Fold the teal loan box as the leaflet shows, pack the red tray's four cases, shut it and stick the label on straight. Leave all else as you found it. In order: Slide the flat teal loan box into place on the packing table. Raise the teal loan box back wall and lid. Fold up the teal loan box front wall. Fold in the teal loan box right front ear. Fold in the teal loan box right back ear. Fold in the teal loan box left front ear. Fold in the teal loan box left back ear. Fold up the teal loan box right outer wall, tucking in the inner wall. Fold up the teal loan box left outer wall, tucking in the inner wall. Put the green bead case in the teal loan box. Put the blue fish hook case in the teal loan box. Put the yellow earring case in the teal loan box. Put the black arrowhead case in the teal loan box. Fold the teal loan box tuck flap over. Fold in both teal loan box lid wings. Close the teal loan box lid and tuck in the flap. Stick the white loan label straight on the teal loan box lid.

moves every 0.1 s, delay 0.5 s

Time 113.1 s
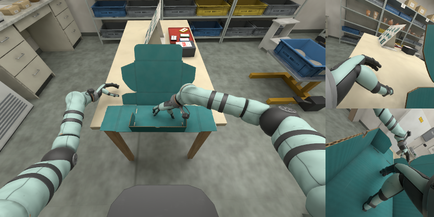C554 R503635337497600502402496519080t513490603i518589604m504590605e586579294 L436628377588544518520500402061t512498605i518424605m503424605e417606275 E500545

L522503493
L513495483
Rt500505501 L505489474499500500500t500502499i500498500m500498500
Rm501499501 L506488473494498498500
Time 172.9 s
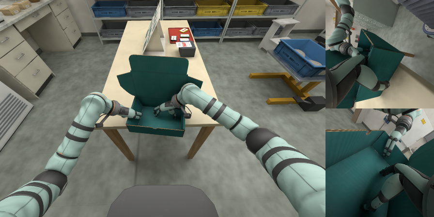C553 R504636337498600501401498516080t514491602i518588605m503590604e581595285 L464631334504591541401500511034t513480604i518433605m503434605e411613259 E500545

Lt501490497i499513498m500506499
Rt498503500 Lt501490497m500507499
Lt501488496i500514497
Rm502492502 Lt501487496m500507498
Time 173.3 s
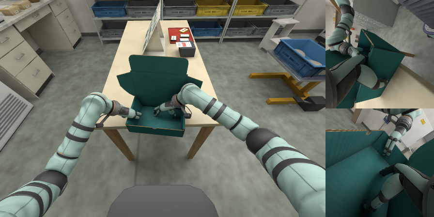C553 R504635337497600501401497516080t514491602i518588605m503590605e581595285 L464631334504591541401500511024t513473603i518437605m503438605e411613259 E500545

Rt498503501 Lt501486495i500515496
Lt501485495
Rt498504501m503492502 Lt502484494i499516496m501507498
Rm503492502
Lt502483493i500517495m500508497
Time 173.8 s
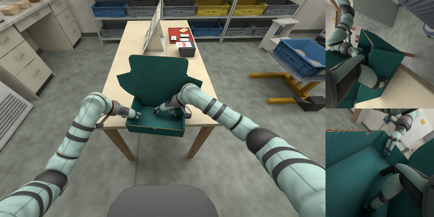C553 R504635337497600501401497516080t514491602i518588605m503590605e581595285 L464631334505591541401500511022t513473603i518438606m503440605e411613259 E500545

Lt502482493i500518495m500509497
Lt502481492
hold
Lt502478490i499520494m500510497
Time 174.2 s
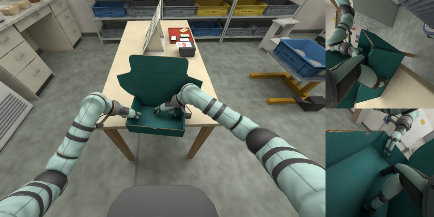C553 R504635337497600501401497516080t514491602i518588605m503590605e581595285 L464631334505591541401500511021t513472603i517439605m504440605e411613259 E500545

Lt502477490
L500499500t503476489i499519493m500509497
Lt503475488m501508497
Lt503475487i500513495m501508498
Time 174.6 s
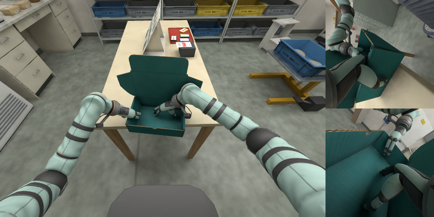C553 R504635337497600501401497516080t514491602i518588605m503590605e581595285 L464631334504591541401500511017t514471603i518441605m503442604e411613259 E500545

Lt503475487
Rm502492503 Lt504474486i500514495m500507498
Rt497504500 Lt504472484i499516494m500508497
Lt504471483i498516493
